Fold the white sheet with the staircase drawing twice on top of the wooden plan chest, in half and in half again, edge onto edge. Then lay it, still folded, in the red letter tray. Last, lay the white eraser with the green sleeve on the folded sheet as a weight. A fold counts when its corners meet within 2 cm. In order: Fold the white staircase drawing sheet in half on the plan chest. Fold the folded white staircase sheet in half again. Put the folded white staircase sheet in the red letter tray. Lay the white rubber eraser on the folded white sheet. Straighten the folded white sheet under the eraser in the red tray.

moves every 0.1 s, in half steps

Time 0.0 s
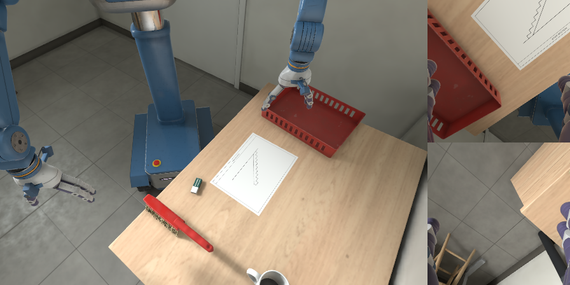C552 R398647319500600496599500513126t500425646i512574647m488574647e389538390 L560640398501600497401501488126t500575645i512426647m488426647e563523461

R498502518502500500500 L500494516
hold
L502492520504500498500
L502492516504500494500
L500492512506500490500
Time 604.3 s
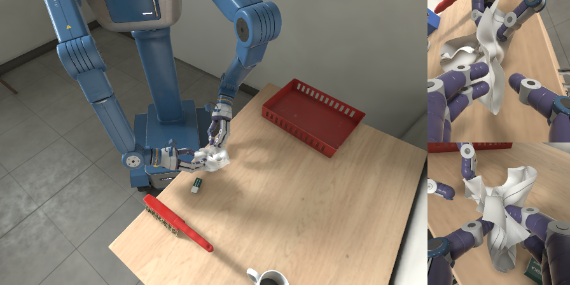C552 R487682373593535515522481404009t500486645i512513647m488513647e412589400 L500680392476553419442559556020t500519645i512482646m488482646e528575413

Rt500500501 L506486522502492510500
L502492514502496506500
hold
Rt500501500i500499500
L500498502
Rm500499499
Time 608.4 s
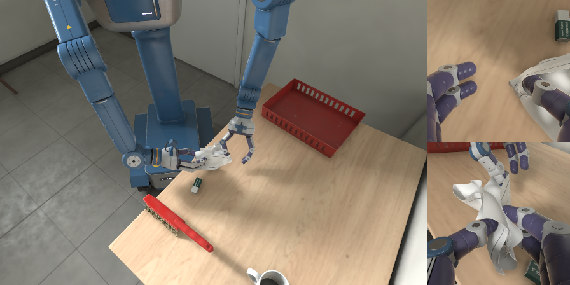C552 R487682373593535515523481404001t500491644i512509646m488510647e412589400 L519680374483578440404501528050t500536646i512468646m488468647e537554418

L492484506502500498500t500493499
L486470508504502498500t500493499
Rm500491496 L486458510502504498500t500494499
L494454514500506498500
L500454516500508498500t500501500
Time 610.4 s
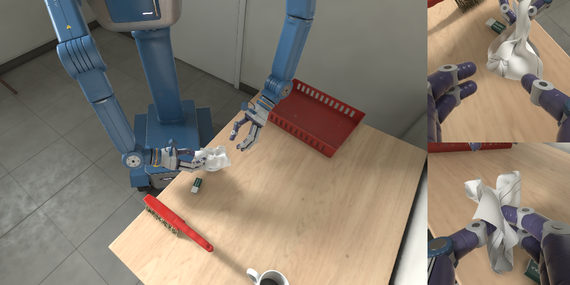C552 R487682373593535515522481404001t500491644i512508646m488509646e412589400 L520669383441564451462532587048t500533646i512468646m488468647e557553439

L508500514488534494500
L508500514488534494500
L508500514488534496500
L508500514488532496500
L506500510492520496500
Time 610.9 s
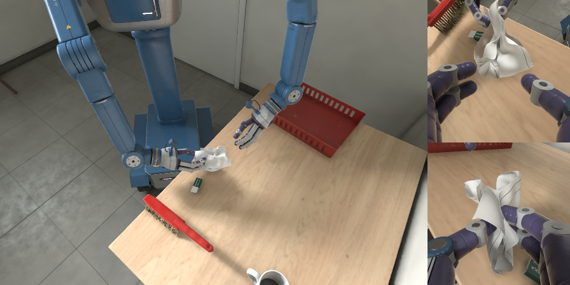C552 R487682373593535515522481404001t500491644i512508646m488509646e412589400 L522670386431562463491543590048t500533646i512468646m488468647e555556437

hold
hold
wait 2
L504496504
L504494502
hold
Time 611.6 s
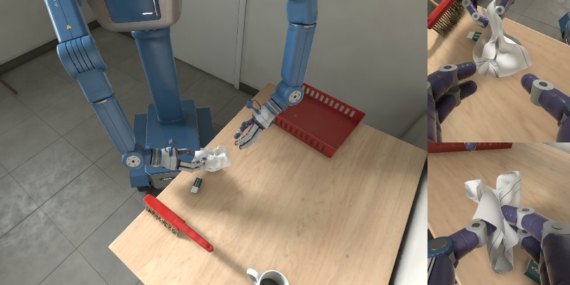C552 R487682373593535515522481404001t500491644i512508646m488509646e412589400 L522670386431562464492543590048t500533646i512468646m488468647e555556436

hold
hold
R500488508 L498506498498504502500t500512500i500488500m500488500
R498482508 L492512492494508504500t500522500i500478500m500478500
R498478506 L486516488492512504500
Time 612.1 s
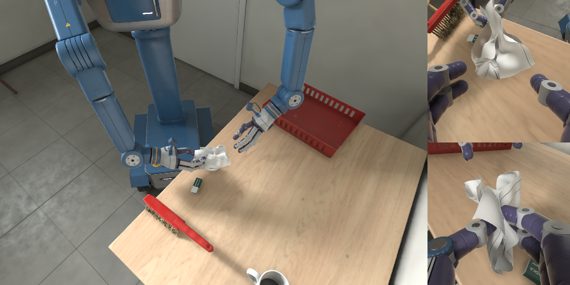C552 R487681373593535514522481404001t500491644i512508646m488509646e412587399 L520672384428560465495546589077t500548646i512454647m488454647e553558433

R498478506 L486516486492512504500
R500478506 L486516486492512504500
R500480508 L486516488492510504500
R498480508 L488516490494510504500
R498482506 L488514490494510504500
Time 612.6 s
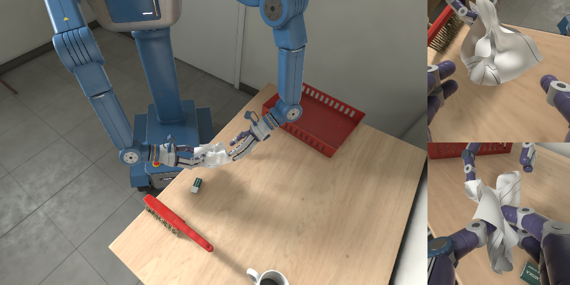C552 R486677373593535514522481404001t500491644i512508646m488509646e413583398 L516677380422555470502551586091t500555646i512447646m488447647e545567425

R500486506
L498500502
hold
hold
hold
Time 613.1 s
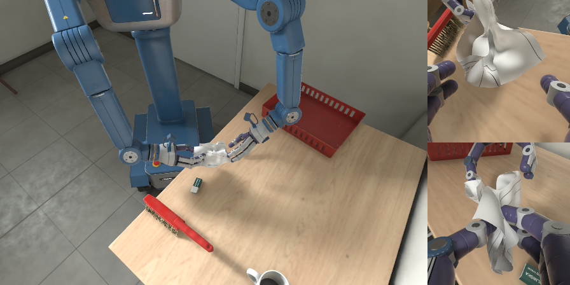C552 R486676373593535515522481404001t500491644i512508646m488509646e414581398 L516678380421554470503552585091t500555646i512447646m488447647e544569423

L492506500
L482512496
L476510494
L474506494
L474504494
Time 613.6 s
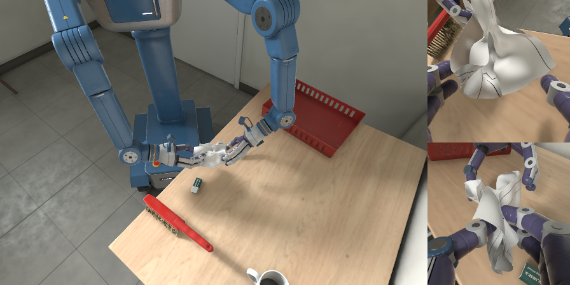C552 R486676373593535515522481404001t500491644i512508646m488509646e414581398 L511680378421554470503552585091t500555646i512447646m488447647e540571420

L476502496
L484500500
hold
hold
hold
Lt500485500i500512500m500512500
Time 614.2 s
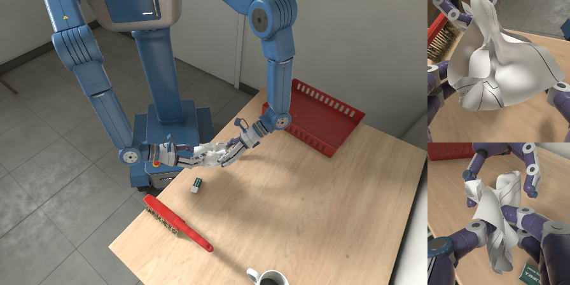C552 R486676373593535515522481404001t500491644i512508646m488509646e414581398 L507681377421554470503552585090t500554646i512447646m488447647e538572419

hold
Li500512500m500512500
Lt500496500i500512500m500512500
Li500512500m500512500
Lt500497500i500512500m500512500
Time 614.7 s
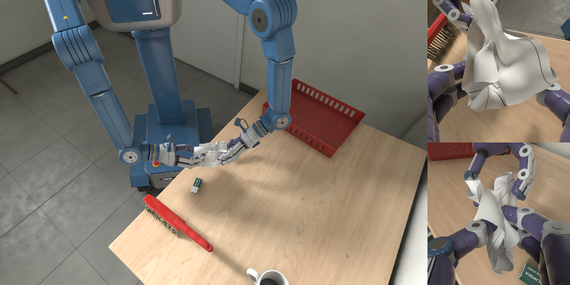C552 R486676373593535515522481404001t500491644i512509646m488509646e414581398 L507681377421554470503552585058t500541646i512466647m488466647e538572419

Lt500489500i500512500m500512500
Lt500488500i500510500m500511500
Lt500488500i500505500m500506500
Lt500495499i500501499m500502499
Lt500494498i500506499m500506498
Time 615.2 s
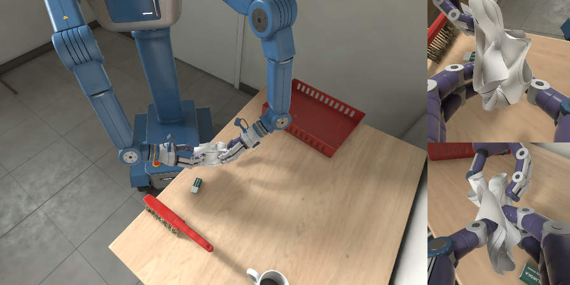C552 R486676373593535515522481404001t500491644i512509646m488509646e414581398 L507681377421554470503552585038t500529646i512474647m488474647e538572419

Lt500490497i500510498m500511497
Lt500488496i500512497m500513497
hold
Lt500493498i500508498m500507498
Lm500506499
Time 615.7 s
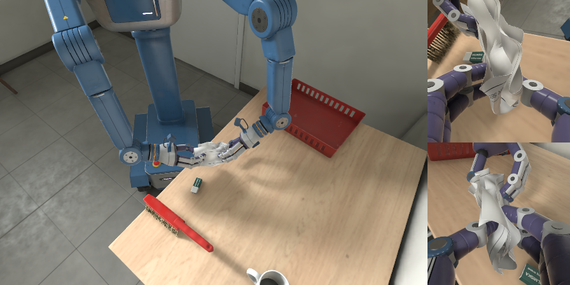C552 R487676373593535515522481404001t500491644i512509646m488509646e414582398 L507681377421554470503552585017t500519642i512485645m488485645e538572419

Lt500497501i500504500m500504500
Lt500500501i500502500m500502500
Li500501500m500501500
Lt500501500i500501500m500501500
Lt500501501m500500501
Lt500502501i500500501
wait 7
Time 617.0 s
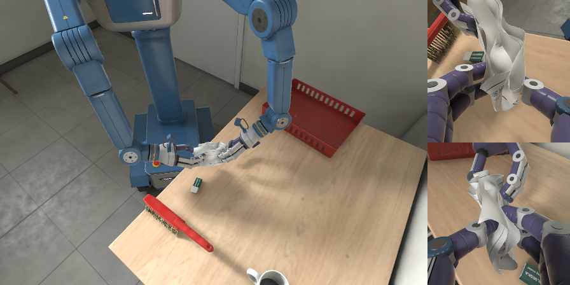C552 R486676373593535515522481404001t500491644i512509646m488509646e414581398 L507681377421554470503552585020t500522645i512484647m488485647e538572419

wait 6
Lt500501501
hold
hold
Lt500499500
hold
hold
hold
Lt500496499i500504499m500503499
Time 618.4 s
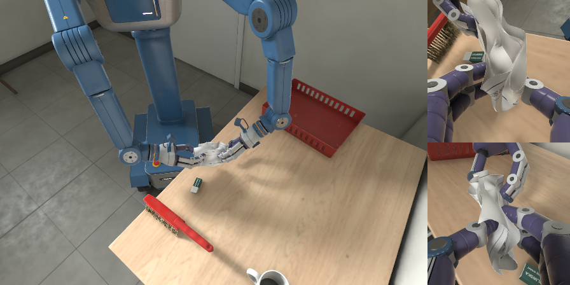C552 R486676373593535515522481404001t500491644i512509646m488509646e414581398 L507681377421554470503552585020t500522646i512484646m488485646e538572419

Lt500490496i500508497m500508497
Lt500484494i500512496m500512496
Lt500485494i500513495m500512495
L500498504t500487495m500511496
Lt500489496i500510496m500510496
hold
Li500510496m500510496
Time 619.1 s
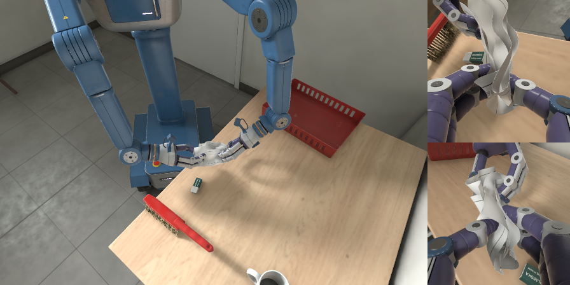C552 R486676373593535515522481404001t500491644i512509646m488509646e414582398 L507681377421554470503552585003t500511643i512491645m488492645e538572419

hold
Lt500490496
hold
Li500510496m500510496
hold
hold
Lt500490496i500510496
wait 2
Rt500506497i500495497m500494497 Li500511496m500510496
Rt500494500i500506499m500506499
Rt500480501i500518500m500518500 Lt500490495
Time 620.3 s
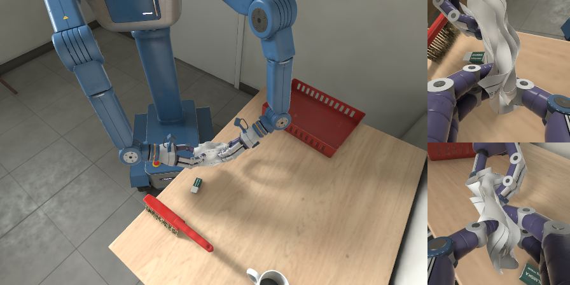C552 R486676373593535515522481404001t500491644i512509646m488510646e414582398 L507681377421554470503552585001t500511643i512492645m488493645e538572419

Rt500476502i500522501m500522501 Lt500489495m500510496
Rt500480501i500518501
Rt500491500i500509500 Li500510496
hold
hold
Rt500501500 Lm500510496
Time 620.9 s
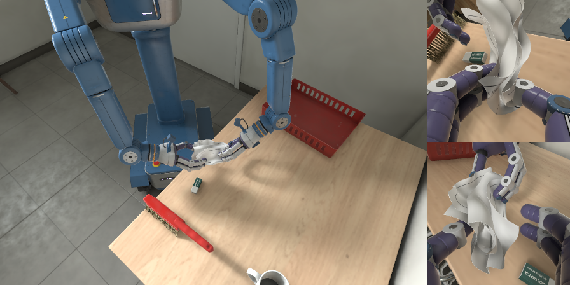C552 R486676373593535515522481404048t500466645i512532647m488532647e414581398 L507681377421554470503552585000t500511643i512494645m488494645e538572419

hold
R498494506
R496494506
R494492504 Lt500488495
R492492504
Lm500511496
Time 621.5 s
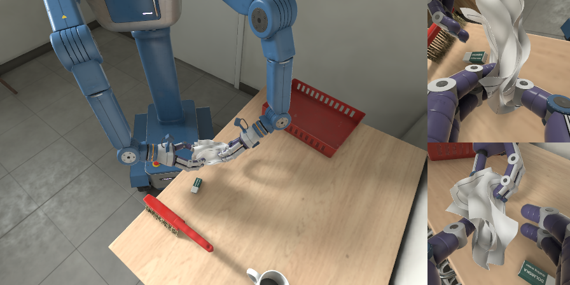C552 R485675372593535515522481404047t500467645i512532647m488532647e413581398 L507681377421554470503552585000t500511643i512494645m488494645e538572419

Li500510495m500511495
hold
Li500511495m500511495
hold
R498498508508502500500
R494504508522508504500
R492508508532514505500
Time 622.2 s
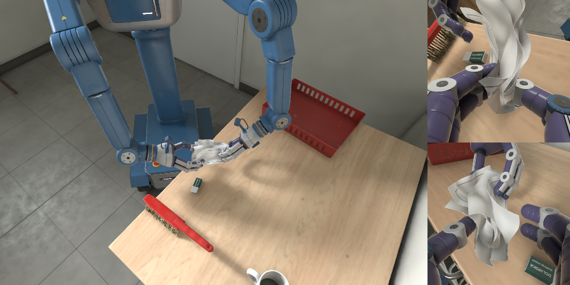C552 R484676373592535515520489403047t500467645i512532647m488532647e413582398 L507681377421554470503552585000t500511643i512494645m488494646e538572419

R492510508534516505500
R492510510536516503500
R492510508536514503500
R492510508534514505500
R492510508536514505500
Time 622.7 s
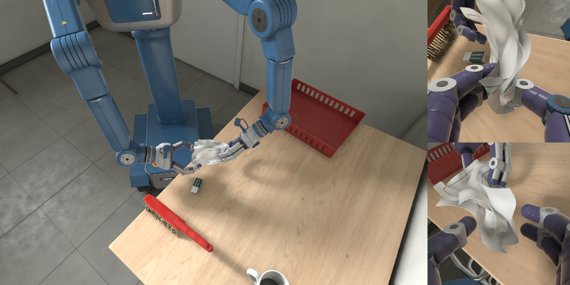C552 R482681373593535513505524403047t500467645i512532647m488532647e411585398 L507681377421554470503552585000t500511643i512494645m488494646e538572419

R494506508528512504500
hold
hold
R500494506500500500500
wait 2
R510486506512504502500
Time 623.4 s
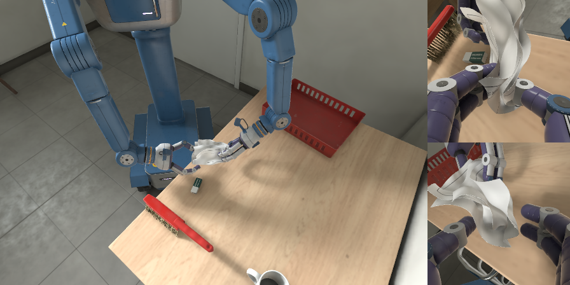C552 R482682373593535513500534406047t500467645i512532647m488532647e411586398 L507681377421554470503552585000t500511643i512494645m488494646e538572419

R518478506522508502500
R514482506518506502500
hold
R500494506
hold
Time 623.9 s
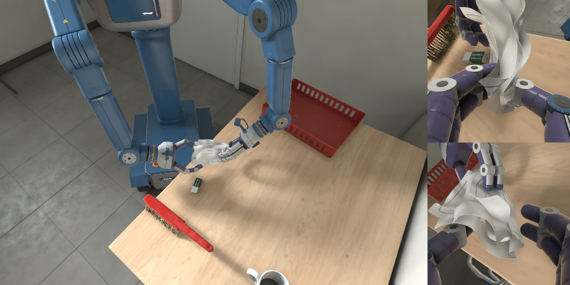C552 R484680373593535513496544410047t500467645i512532647m488532647e412584398 L507681377421554470503552585000t500511643i512494645m488494646e538572419

Rt500505500i500494500m500494500
Rt500511500i500488500m500488500
Rt500503500i500499500m500499500
Rt500509498i500494498m500493498
Rt500517495i500487497m500486496
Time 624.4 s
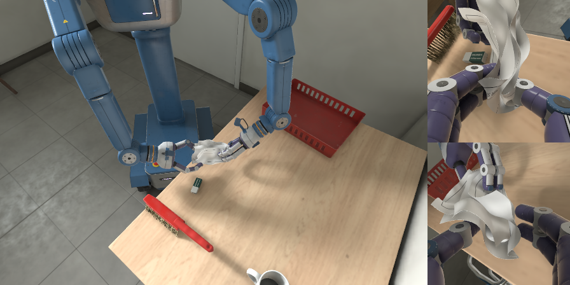C552 R484680373593535513496544410036t500473645i512525647m488527647e412584398 L507681377421554470503552585000t500511643i512494645m488494646e538572419

Rt500522492i500482495m500480494
Lt500487494
Rt500513495i500491497m500486496
Rt500507498i500498500m500489497
Rt500502501i500502502m500493499 Lm500511495
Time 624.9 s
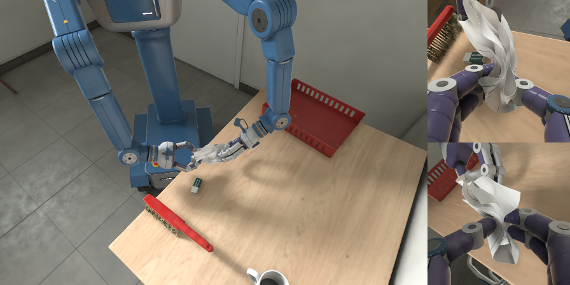C552 R484680373593535513496544410006t500489641i512508642m488516645e412584398 L507681377421554470503552585000t500511644i512494645m488494646e538572419

Rt500499502i500503503m500495500
Rt500498502i500504503m500497500
hold
Rt500499501m500498500
hold
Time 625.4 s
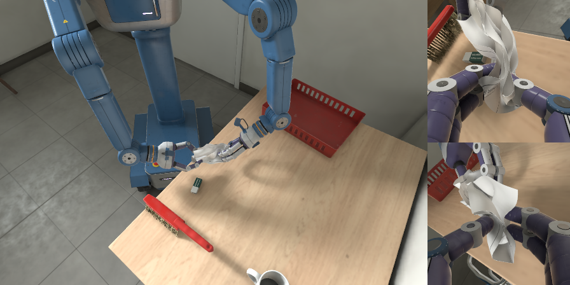C552 R484680373593535513496544410010t500486644i512513646m488515646e412584398 L507681377421554470503552585000t500511644i512494645m488494646e538572419

Ri500501500m500499500
Rt500499500
Rt500504499i500498500m500496499
Rt500511496i500492498m500491497
Rt500518492i500487495m500485494
Rt500517492i500487495m500485494
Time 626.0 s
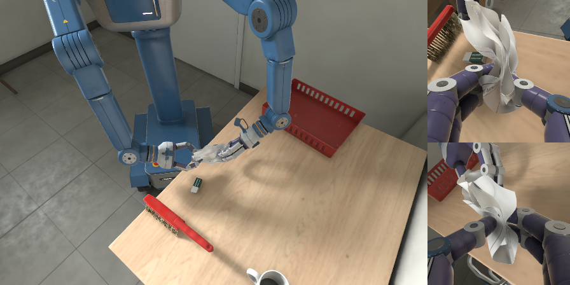C552 R484680373593535513496544410003t500490643i512507644m488512645e412584398 L507681377421554470503552585000t500511644i512494645m488494646e538572419

Rt500516492m500485494
hold
Rt500516492i500491496m500486494
hold
Ri500490496
hold
Lt500490496i500508497m500508496
